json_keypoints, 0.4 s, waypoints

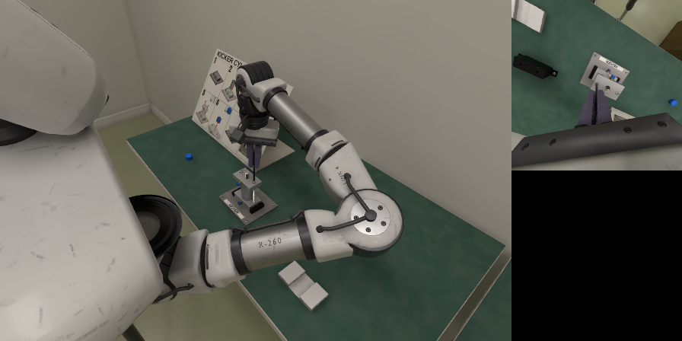R 558 165 178, 0 0 -100, -71 70 0, 4. Base. Camera 231 -327 669, 42 62 -66, 83 -55 1
{"arm": {"points": [558.7, 165.0, 298.3, 566.9, 156.0, 178.3, 549.5, 173.2, 178.3]}, "base": [0.0, 0.0, 0.000]}

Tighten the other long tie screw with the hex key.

{"arm": {"points": [558.8, 165.1, 293.7, 565.6, 157.5, 173.7, 551.0, 171.9, 173.7]}, "base": [-0.2, 0.2, 0.000]}
